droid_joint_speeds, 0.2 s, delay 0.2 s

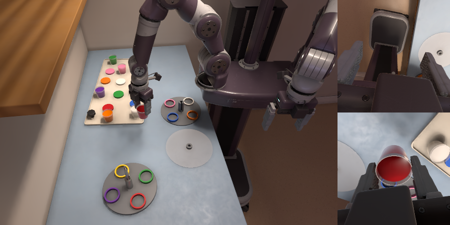R joints 78 21 15 126 -3 18 -35, 121 -479 166, -1 -1 -100, -64 -77 1, 52. L joints -34 8 12 106 0 55 34, 350 -6 323, 0 0 -100, 0 -100 0, 94. Torso joints 755. Base. Camera 814 -359 853, -70 -1 -72, -1 100 0

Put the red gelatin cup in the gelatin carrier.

[-0.80, -0.01, -0.03, -0.08, 0.02, 0.12, 0.65, 0.54, 0.00, 0.00, 0.00, 0.00, 0.00, 0.00, 0.00, 0.00, 0.000, 0.000, 0.000, 0.00]
